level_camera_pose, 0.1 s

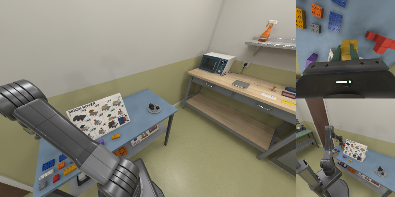R -605 681 401, 0 100 0, -87 0 49, 26. Base. Camera 777, 0 60 80, 100 0 0
R349670350500600500413500549026 B500500500

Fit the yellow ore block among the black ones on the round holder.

R349668349500600500413500549000
